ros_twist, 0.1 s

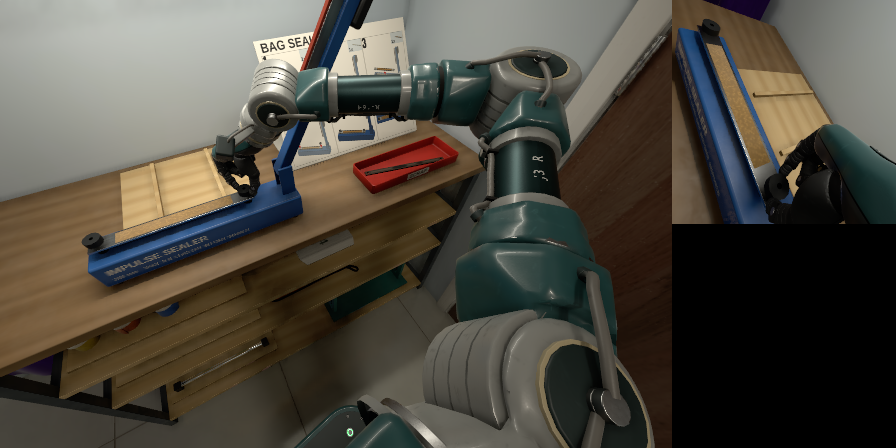R 550 -159 99, 0 0 -100, 88 47 0, 13, tips 15 28 124, 15 68 125, 6 43 74, -10 40 66, -21 39 60. Base. Camera 114 -52 472, 51 -40 -77, -62 -79 0

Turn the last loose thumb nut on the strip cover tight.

twist: {linear: {x: -0.007, y: -0.001, z: 0.003}, angular: {x: 0.00, y: 0.00, z: -0.79}}
gripper: {position: 0.000}
thumb: {thumb_x: 0.005, thumb_y: 0.055, thumb_z: -0.019}
index: {index_x: 0.011, index_y: -0.059, index_z: -0.014}
middle: {middle_x: 0.000, middle_y: 0.002, middle_z: -0.016}
ring: {ring_x: 0.000, ring_y: 0.001, ring_z: -0.017}
little: {little_x: 0.000, little_y: 0.000, little_z: -0.018}
cmd_vel: {linear: {x: 0.000, y: 0.000}, angular: {z: 0.00}}
